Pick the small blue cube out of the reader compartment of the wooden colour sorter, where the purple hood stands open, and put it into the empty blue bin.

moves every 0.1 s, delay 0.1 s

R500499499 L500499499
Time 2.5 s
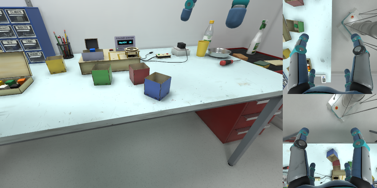C534 R538500308500600500414500552126t500427623i572500623m500572623r428500623e588468260 L457490323500600500586500448126t500573623i573500623m500427623r427500623e388460317

Li502500499r498500499
Li508500496r492500496
Li514500492r486500492
Li519500488r481500488
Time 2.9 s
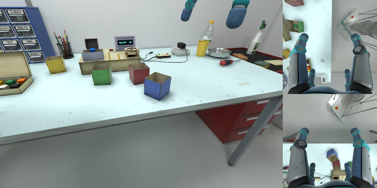C534 R538500308500600500414500552126t500427623i572500623m500572623r428500623e588468260 L457490323500600500586500448126t500573623i577500621m500427623r423500621e388460317

Li516500489r484500489
Li511500492r489500492
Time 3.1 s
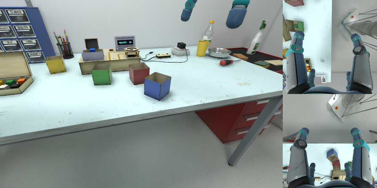C534 R538500308500600500414500552126t500427623i572500623m500572623r428500623e588468260 L457490323500600500586500448126t500573623i588500615m500427623r412500615e388460317

Li506500495r494500495
Li502500498r498500498
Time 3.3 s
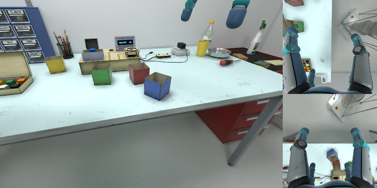C534 R538500308500600500414500552126t500427623i572500623m500572623r428500623e588468260 L457490323500600500586500448126t500573623i594500610m500427623r406500610e388460317

Lt500499500i502500499m500501500r498500499
L497501509501498500500t500491500m500509500e496496496
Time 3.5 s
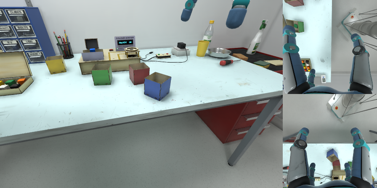C534 R538500308500600500414500552126t500427623i572500623m500572623r428500623e588468260 L457490323500600500586500448126t500573623i595500609m500427623r405500609e388460317

L495505523503495500500t500488500m500512500e493492493
L493510536504492499500t500489500m500511500e495495494
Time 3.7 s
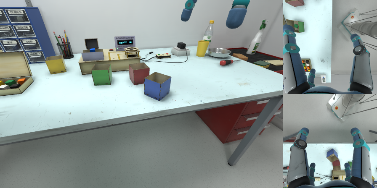C534 R538500308500600500414500552126t500427623i572500623m500572623r428500623e588468260 L456490325500600500586500450126t500570623i597500608m500430623r403500608e388459316

L493513545506490499500t500492500m500511500
L493515549508488499500t500494500m500511500
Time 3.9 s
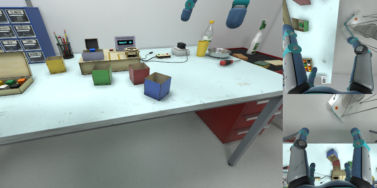C534 R538500308500600500414500552126t500427623i572500623m500572623r428500623e588469260 L455494336501600504590501457108t500560623i597500608m500439623r403500608e387459315

L494515550508486499500t500495500m500511500
L493516549509485499500t500495500m500511500
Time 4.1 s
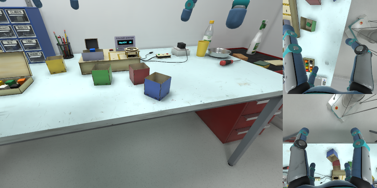C534 R538500308500600500414500552126t500427623i572500623m500572623r428500623e588468260 L454496344501600509593503463100t500557624i597500608m500444624r403500608e387460316

L493517549510484499500t500494500m500511500
L493517549510484499500t500493500m500511500
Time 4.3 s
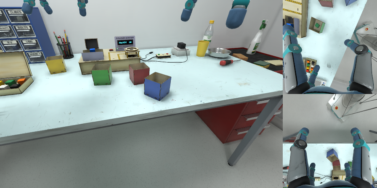C534 R538500308500600500414500552126t500427623i572500623m500572623r428500623e588468260 L451501358500599516597504477088t500554624i596500608m500452623r404500608e389464318

L493516548510484499500t500492500m500512500
L493516547510484499500t500492500m500512500
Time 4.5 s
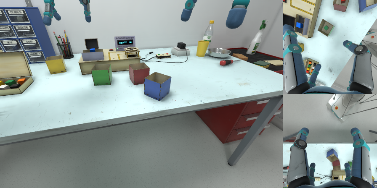C534 R538500308500600500414500552126t500427623i572500623m500572623r428500623e588468260 L450505369498597523599505489078t500549624i596500608m500458624r404500608e391467320

L493517547509484499500t500492500m500512500
L493519547509484499500t500491500m500506500
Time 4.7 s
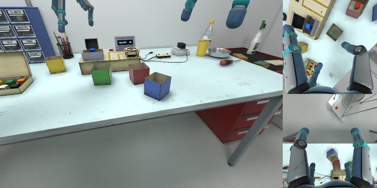C534 R538500308500600500414500552126t500427623i572500623m500572623r428500623e588468260 L448509380495596529600504502066t500544624i596500608m500465624r404500608e394471322

L494521548509485499500t500488500m500505500
L493523547509487499500t500487500
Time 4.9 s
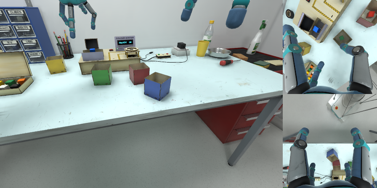C534 R538500308500600500414500552126t500427623i572500623m500572623r428500623e588468260 L446514391492594534599504514056t500539624i596500608m500470624r404500608e399475325

L492526544508488499500t500496499m500508498
L494526536506491499500t500489496i497500502m500519493r503500502
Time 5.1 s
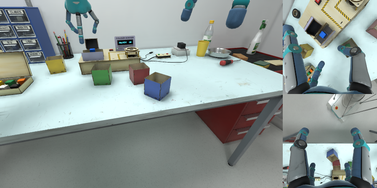C534 R538500308500600500414500552126t500427623i572500623m500572623r428500623e588468260 L444520401489592538597502524046t500531624i596500608m500471624r404500608e403479327

L496523525504495499500t500497500i499500500m500500499r501500500
L498515514502497500500i501500499m500495501r499500499
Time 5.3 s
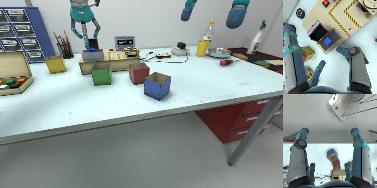C534 R538500308500600500414500552126t500427623i572500623m500572623r428500623e588468260 L443526408487591540596501530033t500527622i595500610m500481620r405500610e407481329

L500505505501499500500i502500498m500490503r498500498
R499498499
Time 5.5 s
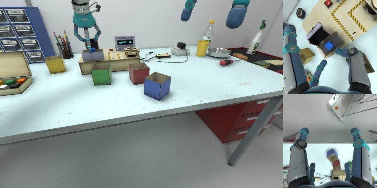C534 R538500308500600500414500552126t500427623i572500623m500572623r428500623e588468260 L443529411486590541595500531038t500527623i596500609m500475622r404500609e409482329

hold
hold
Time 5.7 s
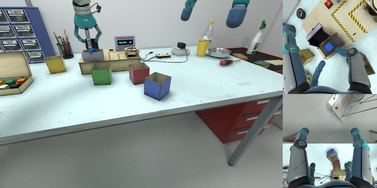C534 R538500308500600500414500552126t500427623i572500623m500572623r428500623e588468260 L443529411486590541595500531041t500527623i596500608m500473623r404500608e409482329

L499498499
hold
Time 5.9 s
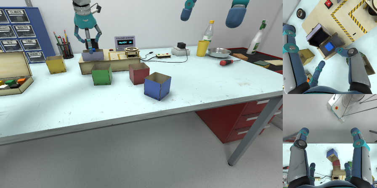C534 R538500308500600500414500552126t500427623i572500623m500572623r428500623e588468260 L443529411486590541595500531042t500527623i596500608m500472623r404500608e409482329

L499496498
hold
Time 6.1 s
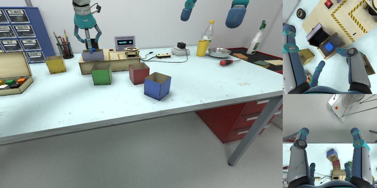C534 R538500308500600500414500552126t500427623i572500623m500572623r428500623e588468260 L443529411486590541595500531042t500527623i596500608m500472623r404500608e408482329

L500496499
hold
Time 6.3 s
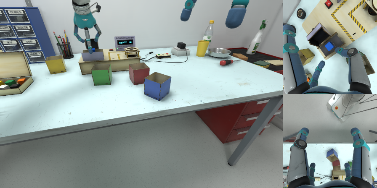C534 R538500308500600500414500552126t500427623i572500623m500572623r428500623e588468260 L443529411486590541595500531042t500527623i596500608m500472623r404500608e408482329

hold
L498511506
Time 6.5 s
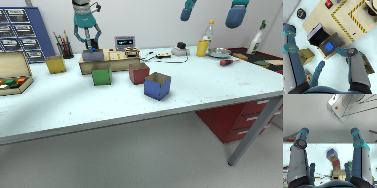C534 R538500308500600500414500552126t500427623i572500623m500572623r428500623e588468260 L443528411486590541595500531042t500527623i596500608m500472623r404500608e408482329

L496523512
L496526513500499500500
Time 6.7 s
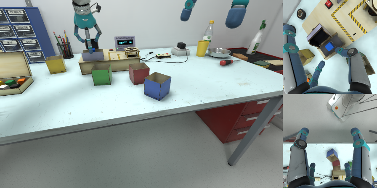C534 R538500308500600500414500552126t500427623i572500623m500572623r428500623e588468260 L442532413486590541595500531042t500527623i596500608m500472623r404500608e411484330

L496521511
L497514508
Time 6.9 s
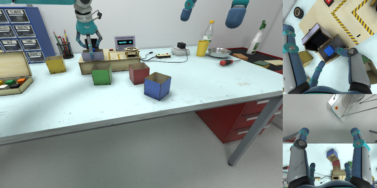C534 R538500308500600500414500552126t500427623i572500623m500572623r428500623e588468260 L441538416486590541595500532042t500527623i596500608m500472623r404500608e414487330

L498508505
L499504502
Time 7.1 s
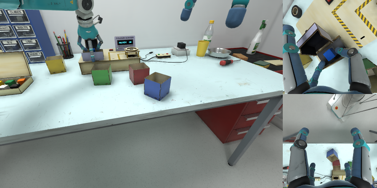C534 R538500308500600500414500552126t500427623i572500623m500572623r428500623e588468260 L441541417486590541595500532042t500527623i596500608m500472623r404500608e416487331

hold
hold
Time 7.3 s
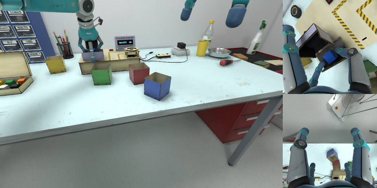C534 R538500308500600500414500552126t500427623i572500623m500572623r428500623e588468260 L441542418486590541595500532042t500527623i596500608m500472623r404500608e416488331

hold
Lt500494499m500504500
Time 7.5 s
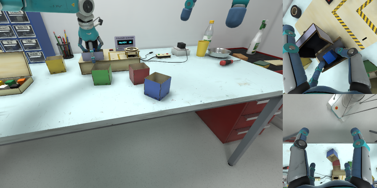C534 R538500308500600500414500552126t500427623i572500623m500572623r428500623e588468260 L441542418486590541595500532042t500527623i596500608m500472623r404500608e416488331

hold
Lt500494500m500504500
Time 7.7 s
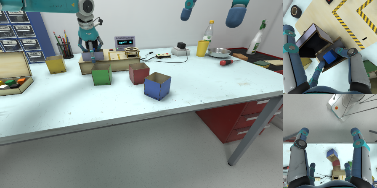C534 R538500308500600500414500552126t500427623i572500623m500572623r428500623e588468260 L441542418486590541595500532040t500526623i596500608m500473623r404500608e416488331

Lt500496500m500504500
Lt500496500m500504500
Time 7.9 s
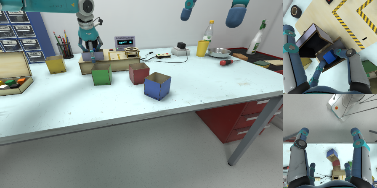C534 R538500308500600500414500552126t500427623i572500623m500572623r428500623e588468260 L441542418486590541595500532033t500522623i596500608m500476623r404500608e416488331

Lt500495500m500504500
Lm500505500
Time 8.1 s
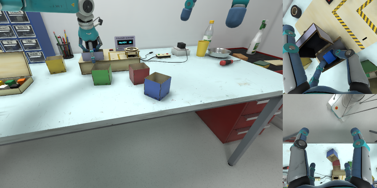C534 R538500308500600500414500552126t500427623i572500623m500572623r428500623e588468260 L441542418486590541595500532029t500520623i596500608m500478623r404500608e416488331

Lt500496500
Lm500505500
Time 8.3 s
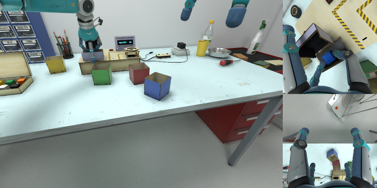C534 R538500308500600500414500552126t500427623i572500623m500572623r428500623e588468260 L441542418486590541595500532023t500517623i596500608m500480623r404500608e416488331

Lt500495497i499500501m500508496r501500501
Lt500489494i498500502m500516492r502500502
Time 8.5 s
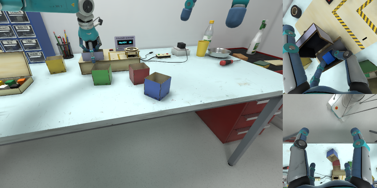C534 R538500308500600500414500552126t500427623i572500623m500572623r428500623e588468260 L441542418486590541595500532022t500516624i596500608m500481624r404500608e416488331

Lt500484491i496500504m500522487r504500504
L500492500i495500504r505500504
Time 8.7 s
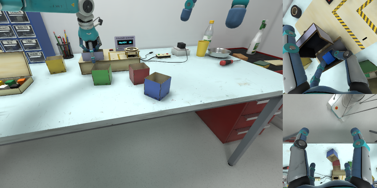C534 R538500308500600500414500552126t500427623i572500623m500572623r428500623e588468260 L441542418486590541595500532020t500515623i595500609m500482623r405500609e416488331

L500483500i495500504r505500504
L505475494i495500504r505500504
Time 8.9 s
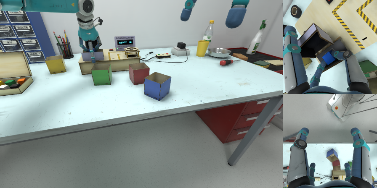C534 R538500308500600500414500552126t500427623i572500623m500572623r428500623e588468260 L441541418486590541595500532019t500515622i593500611m500482622r407500611e416487331

L515472485499501500500i495500504r505500504
L526475476497502499500i494500504r506500504
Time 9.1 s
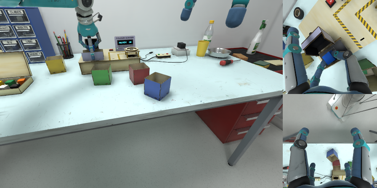C534 R538500308500600500414500552126t500427623i572500623m500572623r428500623e588468260 L443535416486590541595500532019t500515622i590500614m500482622r410500614e414484331

L536482470495502499500
L541489468493502499500i494500504r506500504
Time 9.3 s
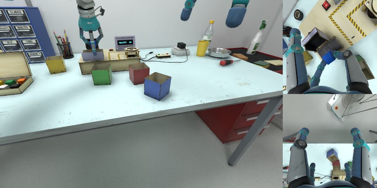C534 R538500308500600500414500552126t500427623i572500623m500572623r428500623e588468260 L449530410488591539595500530019t500515622i586500616m500482622r414500616e414483331

L543495467492503498500i494500503r506500503
L544498467492504498500e517507504
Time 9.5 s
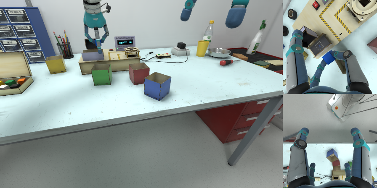C534 R538500308500600500414500552126t500427623i572500623m500572623r428500623e588468260 L459528403489593534596501528019t500515622i584500618m500482622r416500618e416483332

L544499467492504498500
L545500468491504498500i496500502r504500502
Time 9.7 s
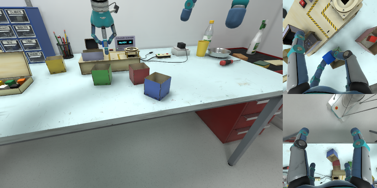C534 R538500308500600500414500552126t500427623i572500623m500572623r428500623e588468260 L466529398491595530597501526019t500515622i580500620m500482622r420500620e418484332

L544502468490504498500
L544503469491504498500
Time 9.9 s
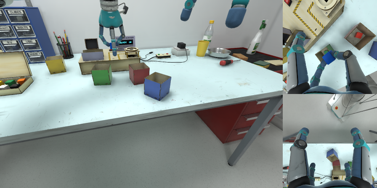C534 R538500308500600500414500552126t500427623i572500623m500572623r428500623e588468260 L479529389494597522598501522019t500515622i578500621m500482622r422500621e426486334

L542505470491504498500
L542506470491504498500
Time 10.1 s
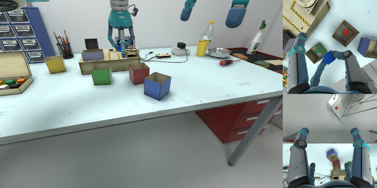C534 R538500308500600500414500552126t500427623i572500623m500572623r428500623e588468260 L488530382496599516598501519019t500515622i576500621m500482622r424500622e432487334

L543506471492504498500
L543507471493503498500
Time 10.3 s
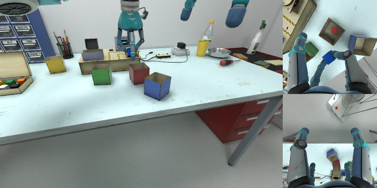C534 R538500308500600500414500552126t500427623i572500623m500572623r428500623e588468260 L498532376497600509599501516019t500515622i576500622m500482622r424500622e439489334

L543509471493503498500e534511495
L539511473495503498500
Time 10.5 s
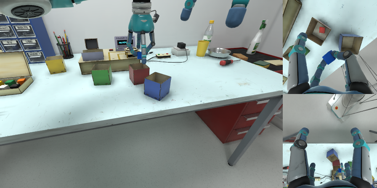C534 R538500308500600500414500552126t500427623i572500623m500572623r428500623e588468260 L507534369499600504599501514019t500515622i576500622m500482622r424500622e446491333

L530512478497501499500
L518509485
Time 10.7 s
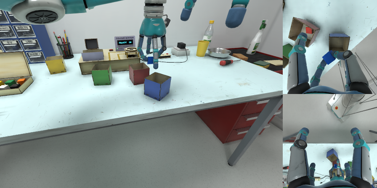C534 R538500308500600500414500552126t500427623i572500623m500572623r428500623e588468260 L516537364500600501599500512019t500515622i576500622m500482622r424500622e452493332

L508503493
hold
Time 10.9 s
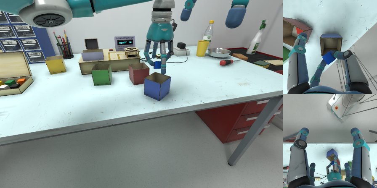C534 R538500308500600500414500552126t500427623i572500623m500572623r428500623e588468260 L519539361500600500599500512019t500515622i576500622m500482622r424500622e453493332

hold
hold
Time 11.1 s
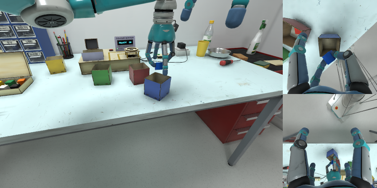C534 R538500308500600500414500552126t500427623i572500623m500572623r428500623e588468260 L519539361500600500599500512019t500515622i576500622m500482622r424500622e453493332

L499515500
L499531500500501500500
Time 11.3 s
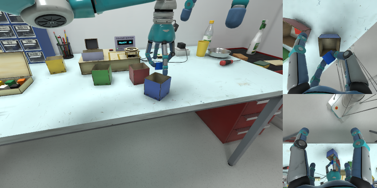C534 R538500308500600500414500552126t500427623i572500623m500572623r428500623e588468260 L519540361500600500599500512019t500515622i576500622m500482622r424500622e453494331

L499535499
L499528500
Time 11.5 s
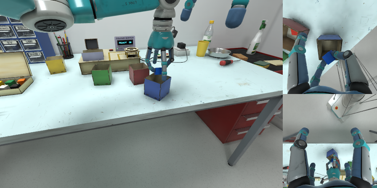C534 R538500308500600500414500552126t500427623i572500623m500572623r428500623e588468260 L519548361500600500599500511019t500515622i576500622m500482622r424500622e454498330

L499521499
L500513499
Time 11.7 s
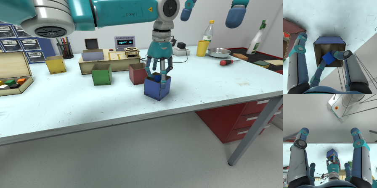C534 R538500308500600500414500552126t500427623i572500623m500572623r428500623e588468260 L519554361500600500599500511019t500515622i576500622m500482622r424500622e454500329

L499506499
L499501499
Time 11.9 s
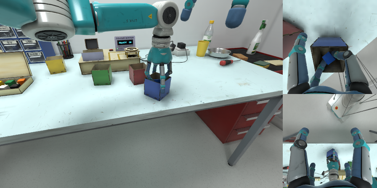C534 R538500308500600500414500552126t500427623i572500623m500572623r428500623e588468260 L519556361500600500599500511019t500515622i576500622m500482622r424500622e454500329

hold
hold
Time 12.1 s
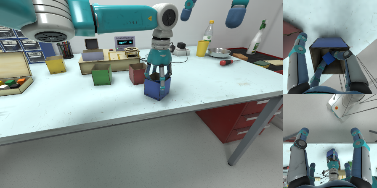C534 R538500308500600500414500552126t500427623i572500623m500572623r428500623e588468260 L519557361500600500599500511019t500515622i576500622m500482622r424500622e454501329

Lt500492496m500511495
Lt500501500m500501500
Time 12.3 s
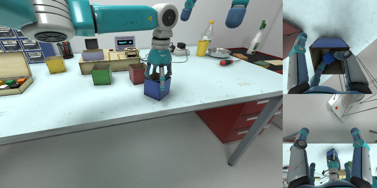C534 R538500308500600500414500552126t500427623i572500623m500572623r428500623e588468260 L519557361500600500599500511019t500515623i576500622m500482622r424500622e454501329

Lt500502500m500499500
Lt500503500m500498500
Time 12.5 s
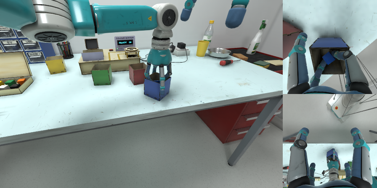C534 R538500308500600500414500552126t500427623i572500623m500572623r428500623e588468260 L519557361500600500599500511021t500516623i576500622m500482623r424500622e454501329

hold
hold
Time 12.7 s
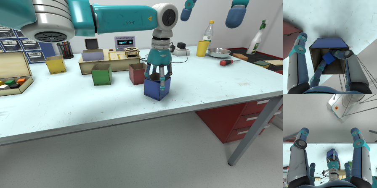C534 R538500308500600500414500552126t500427623i572500623m500572623r428500623e588468260 L519557361500600500599500511024t500518623i576500622m500480623r424500622e454501329

Lm500499500
hold
